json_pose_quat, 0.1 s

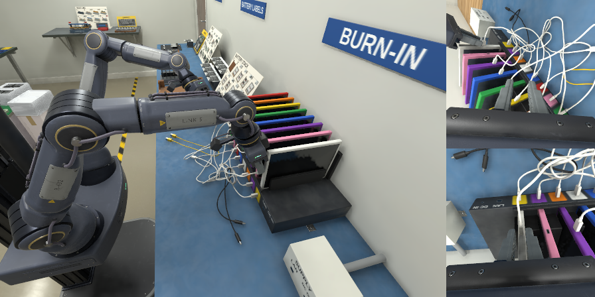R 651 -185 169, 36 -1 -93, 0 100 0, 16. L 551 88 206, 36 -66 -66, -32 57 -75, 24. Base. Camera 432 -585 607, 20 74 -64, 97 -24 1
{"right": {"position": [0.651, -0.185, 0.169], "rotation": [0.184, 0.001, 0.983, -0.003], "gripper": 0.016}, "left": {"position": [0.551, 0.088, 0.206], "rotation": [0.101, -0.229, 0.881, -0.401], "gripper": 0.024}, "base": [0.000, 0.000, 0.000]}

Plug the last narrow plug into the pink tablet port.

{"right": {"position": [0.646, -0.185, 0.180]}, "left": {"position": [0.544, 0.092, 0.204], "rotation": [0.110, -0.276, 0.879, -0.374]}}
